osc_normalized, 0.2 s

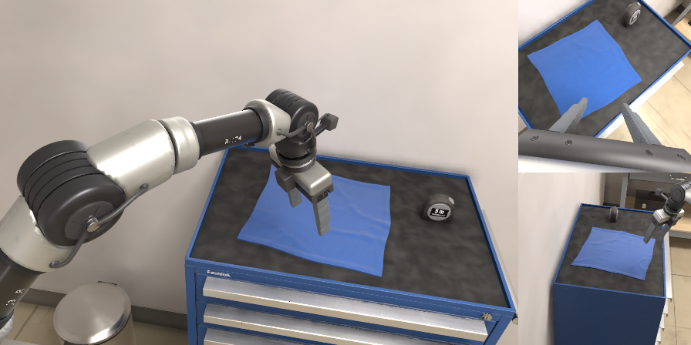R 506 447 1088, 22 24 -95, 66 -75 -3, 82. Camera 473 -273 1721, -8 79 -60, 99 15 6

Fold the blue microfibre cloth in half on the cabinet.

[0.268, -0.007, -0.059, 0.011, -0.048, 0.089, -0.23]
